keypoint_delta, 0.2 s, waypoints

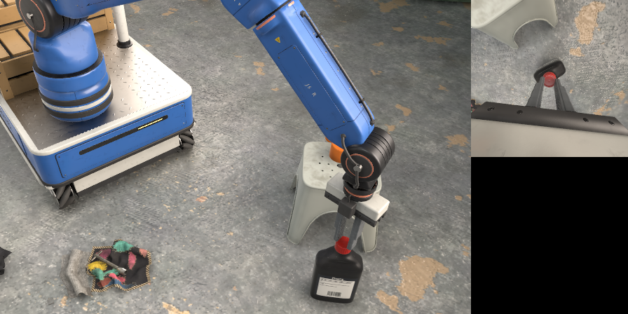R 262 890 694, -1 100 0, 72 1 -69, 26. Camera 1130, 0 67 74, 100 0 0

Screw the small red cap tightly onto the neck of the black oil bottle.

R499508501501501501497501497
